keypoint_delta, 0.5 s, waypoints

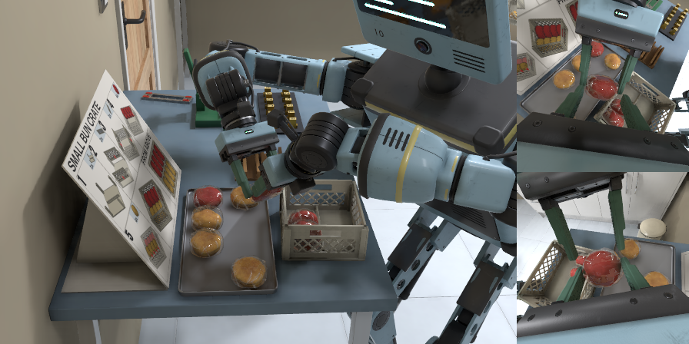R 18 623 999, 36 67 -65, -87 0 -49, 64. L 37 602 971, -32 74 59, 87 0 49, 67. Base. Camera 756, 1 51 86, 100 -1 0

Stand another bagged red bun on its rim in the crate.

R500500500496500498504500502 L493507504502500499501499501 B500500500
